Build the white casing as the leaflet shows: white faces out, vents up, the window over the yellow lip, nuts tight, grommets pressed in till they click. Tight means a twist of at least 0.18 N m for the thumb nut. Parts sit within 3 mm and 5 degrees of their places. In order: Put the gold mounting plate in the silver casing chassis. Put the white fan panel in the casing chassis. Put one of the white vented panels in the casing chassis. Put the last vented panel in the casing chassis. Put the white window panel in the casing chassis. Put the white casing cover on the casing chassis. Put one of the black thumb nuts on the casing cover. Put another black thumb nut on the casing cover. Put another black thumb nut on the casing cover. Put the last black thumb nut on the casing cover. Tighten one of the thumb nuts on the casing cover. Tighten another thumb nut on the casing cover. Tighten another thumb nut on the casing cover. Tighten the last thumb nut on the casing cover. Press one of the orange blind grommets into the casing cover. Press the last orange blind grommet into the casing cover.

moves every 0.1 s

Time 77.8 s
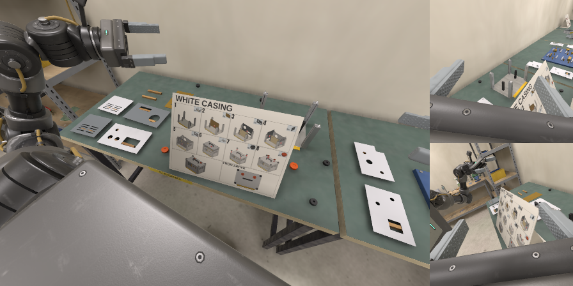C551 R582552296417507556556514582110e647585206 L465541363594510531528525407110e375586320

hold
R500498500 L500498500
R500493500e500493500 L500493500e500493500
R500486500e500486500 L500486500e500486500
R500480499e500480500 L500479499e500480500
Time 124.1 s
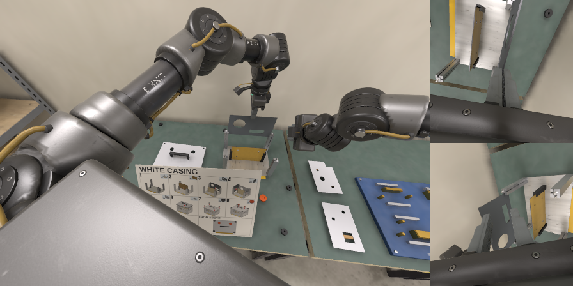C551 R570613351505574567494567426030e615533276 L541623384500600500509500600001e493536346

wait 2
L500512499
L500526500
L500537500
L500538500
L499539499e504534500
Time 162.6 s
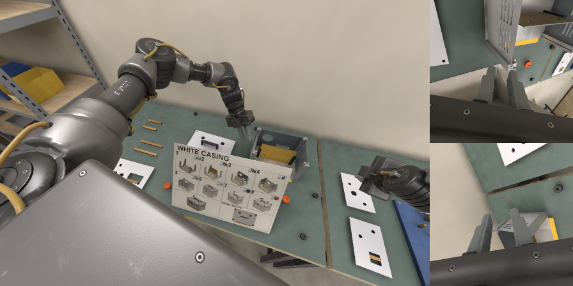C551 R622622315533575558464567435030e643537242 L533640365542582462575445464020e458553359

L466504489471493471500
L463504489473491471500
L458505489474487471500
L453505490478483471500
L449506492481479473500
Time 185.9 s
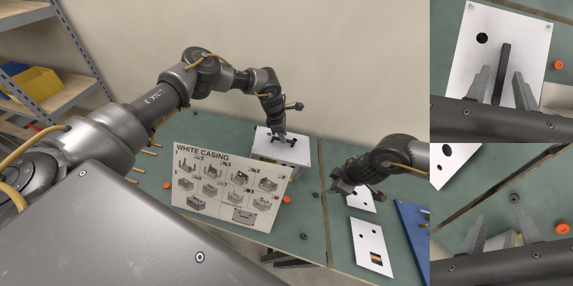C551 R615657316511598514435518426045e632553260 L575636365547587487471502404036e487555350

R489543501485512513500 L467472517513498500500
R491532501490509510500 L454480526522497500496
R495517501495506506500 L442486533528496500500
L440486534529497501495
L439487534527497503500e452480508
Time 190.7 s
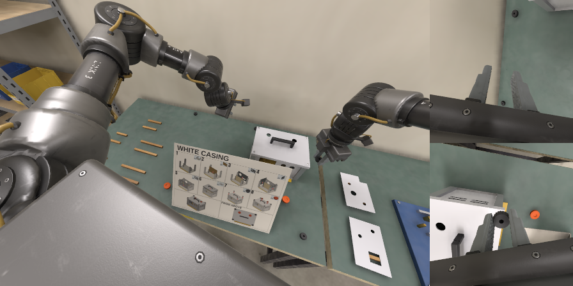C551 R600637336503600502513502401023e611539280 L519621396533575558463567435031e443535359

R481515510496485504500
R492523504499494502500
R499519500
hold
hold
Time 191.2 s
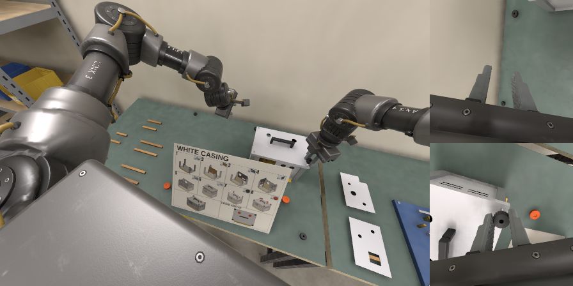C551 R596644338500600500522500402023e605544284 L519622396533575558463566435031e442536359

hold
hold
hold
R501504499
R502507499500500501500
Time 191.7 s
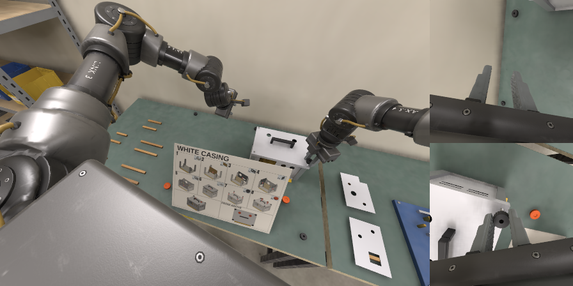C551 R596645338500600500522500402023e605544284 L519622396533575558463566435031e443536359

R502507499
R501505500
R500505500
R499505500
hold
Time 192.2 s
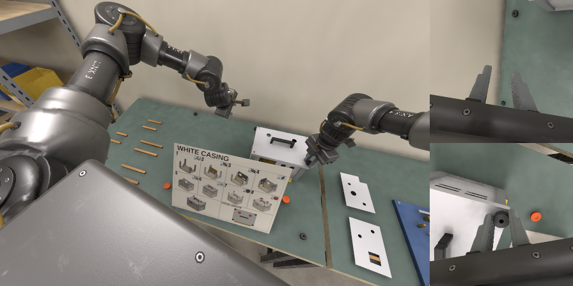C551 R597647338499600500522500402023e605547284 L519622396533575558463567435031e443536359

hold
hold
R500500500
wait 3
R499501500500521500500
R499502500500543500500
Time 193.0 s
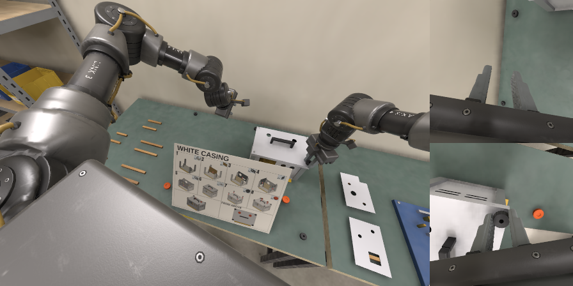C551 R597647338500600500504500400023e606547284 L519622396533575558463567435031e443536359

R499502500500555500500
R499502500500555500500
R499502500500556500500
R499502500500555500500e502510498
R499502500500555500500
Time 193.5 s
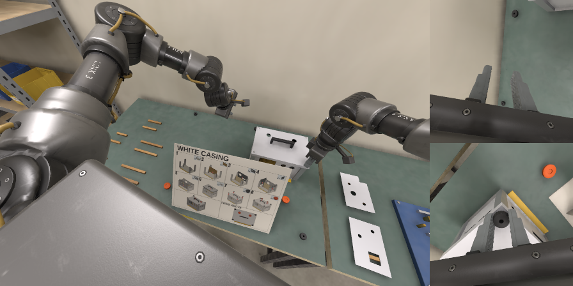C551 R597647338500600500427500432023e608554283 L519622396533575558463566435031e443536359

R499502500500556500500e501507499
R499502500500557500500e501506499
R499502500500556500500e500502500
R499502500500556500500e499499502
R499502500500553500500
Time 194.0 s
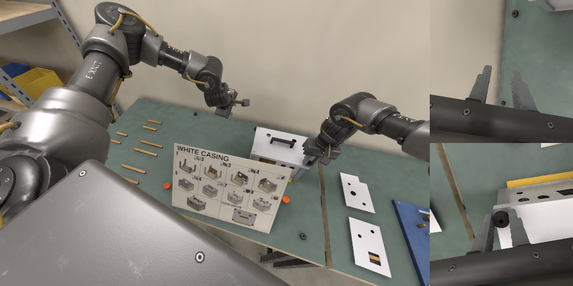C551 R597647338500600501405500531023e608555283 L519622396533575558463567435031e443536359

R499502500500534500500
R499502500500514500500
hold
hold
R500500500
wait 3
R500500500500500500510
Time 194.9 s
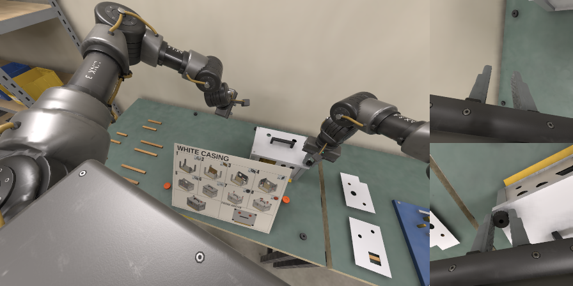C551 R597647338500600500414500550023e608557282 L519622396533575558463566435031e443536359

hold
R499501500500500500512
hold
R499500500
R500491500
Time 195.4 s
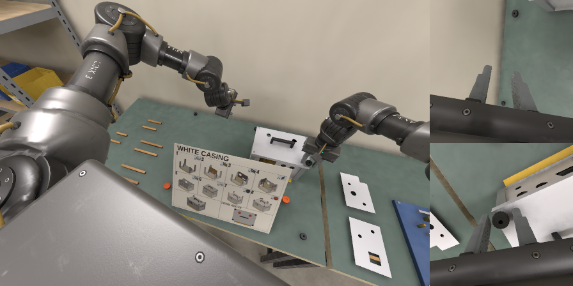C551 R597647338500600500414500550035e608557282 L519622396533575558463566435031e443536359

R500480500
R506471499504499497500e514476492
R515467498510497494497
R533469495519495490500
R549472493527494488500
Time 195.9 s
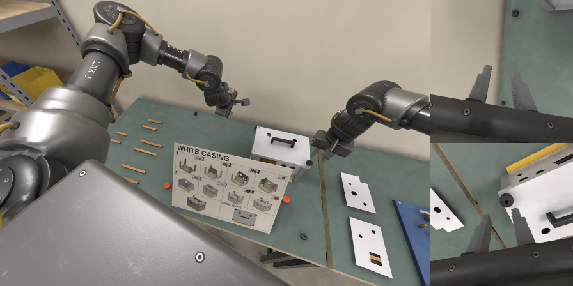C551 R601635338506599510412501548032e619546274 L519621396533575558463566435031e443535359

R560475489531496486500 L501499499501500501500
R561475489532499486500e553496434
R552478490526503487500e537499446
R540482492519506489500 L499501500
R522489496511505493500
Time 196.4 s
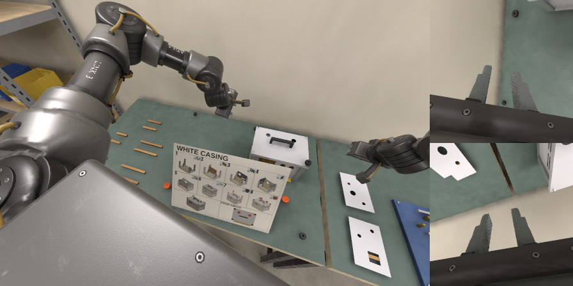C551 R629623333529578556412499547032e641545248 L519621396532574558463567435031e443536360

hold
R502500500
hold
hold
hold
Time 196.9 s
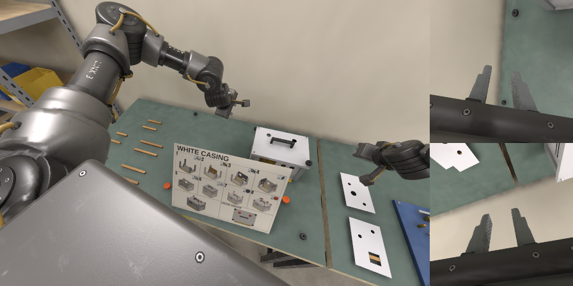C551 R632622333533575558413500549032e643546244 L519622396532575558463567435031e443536359

R499500500
B500500508
B500500525
R499500501 L498500501 B500500543
R497499502 B500500553
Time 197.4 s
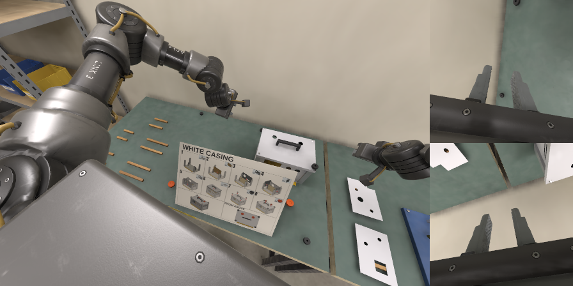C551 R631622333532575558413500549032e642546245 L518622396532575559463567435031e442536360

B500500550
L498500500 B500500537
B500500518
R504501496 L505498497500500500500
hold
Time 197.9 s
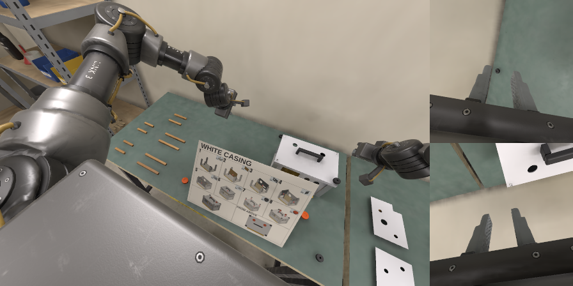C551 R632622333533575558413500549032e643546245 L519622396533574558463567435031e444536359

hold
R499499501
hold
hold
hold
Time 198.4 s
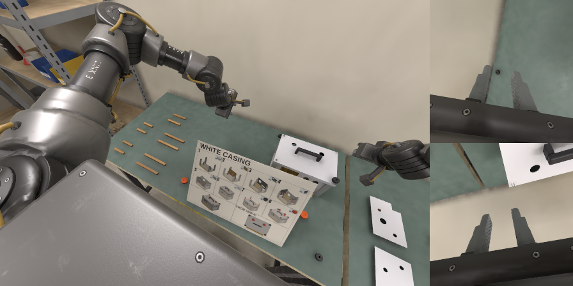C551 R632622332533575558413500549032e643546244 L519622396533575558463567435031e444536359

hold
hold
hold
R492509487496497501500
R484519473491495501503
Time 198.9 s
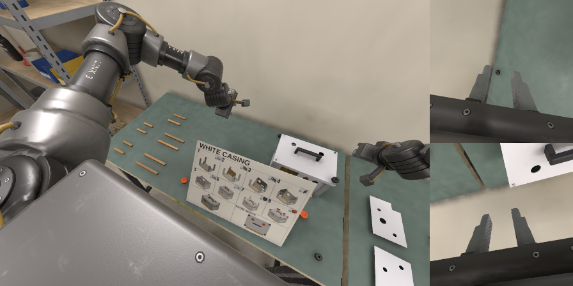C551 R631623331531576557412500548032e643546244 L519622396532575558463567435031e443536359

R477530456487491502500
R473536447485489502507e505507492
R471539442485487502500e505510488
R469540442486486501503e506513491
R468540442487487501500e504518492
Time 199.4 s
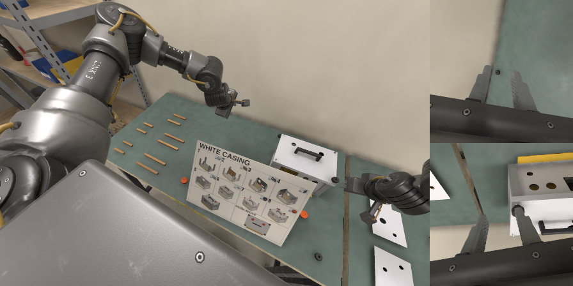C551 R618640306520588543405507529042e645551239 L519622396532575558463567435031e443536359

R469539442486488502500e501519495
R469540441485489502500e500521500
R470539442485489502503e497523503
R469540440483489504500e495524505
R470538441481490506500
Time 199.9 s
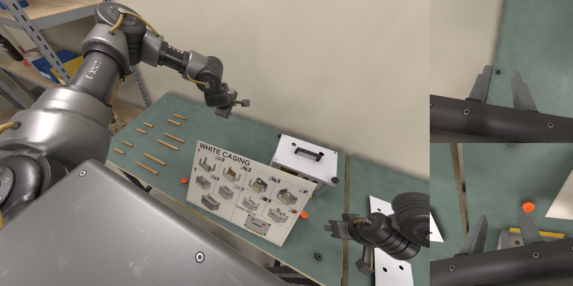C551 R602660276510597522401508507045e645562239 L519622396532575558463567435031e443536359

R474531451481491507500
R480523462483493507500
R488513478489496505500
hold
hold
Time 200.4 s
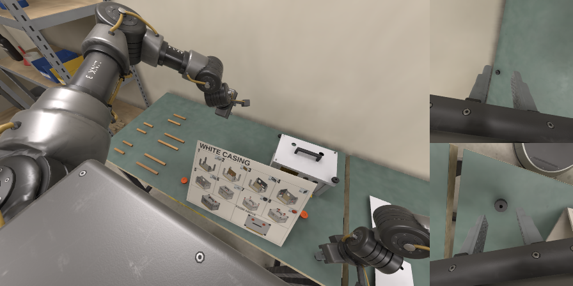C551 R594670260500600500400500496045e643569240 L519622396532575558463567435031e443536359

hold
R501511500500500500495
R501522499500500499492
R501526499
R500522500e496514501
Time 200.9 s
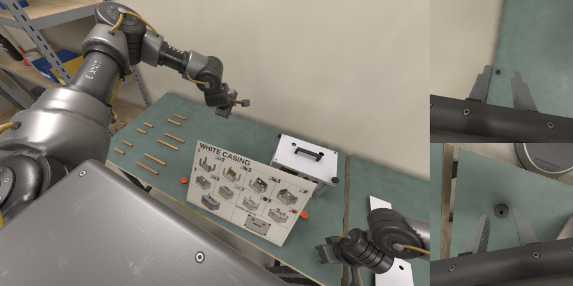C551 R594677260501600500400501496037e642574240 L519622396532575558463567435031e443536359

R500517500
R500513499
R500507500
hold
hold
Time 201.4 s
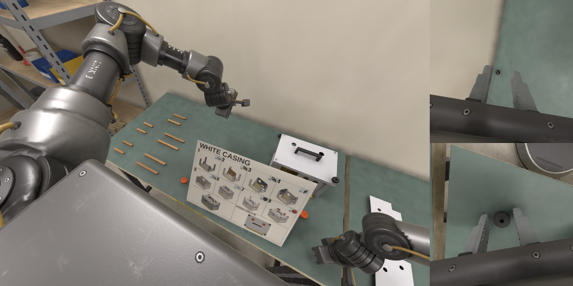C551 R594683260501600500400501496037e641578240 L519621396532575558463567435031e443536359

R500500500500500500463
hold
hold
hold
hold
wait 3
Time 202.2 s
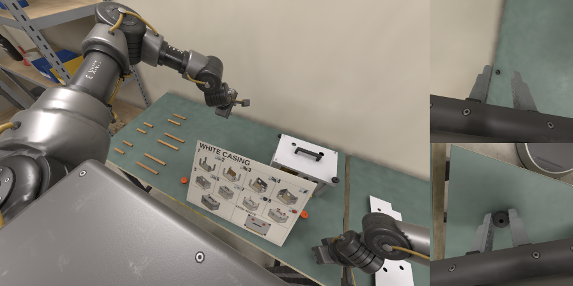C551 R594683260501600500400501496024e641578240 L519621396532575558463567435031e443536359

R500485500
R500471502501498500500
R501460511504493500500
R501456521508487498500e507468503
R502452535514480497500e506465501
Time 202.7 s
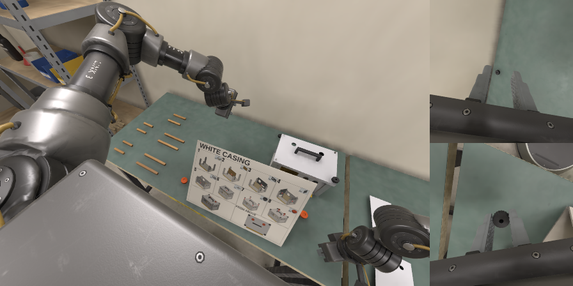C551 R594669264501600506401502487024e643568240 L519621396532575558463567435031e443536359

R502451545518474496500e506467496
R502451551517470495500e506469496
R501451552515469492500e501470504
R497453552511469490500e493466517
R495453554507469487500e486463527
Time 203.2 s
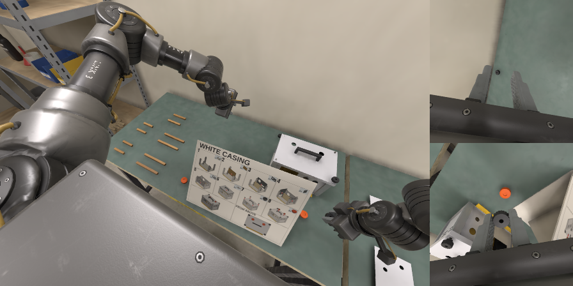C551 R594644288501595532420521443024e644551242 L519621396532575558463567435031e443535359

R492456554503469485500e479463536
R489460555499469485500e473465540
R484471556494469489500e468472542
R479482557489470493500e463480544
R472494556485472498500e454491550
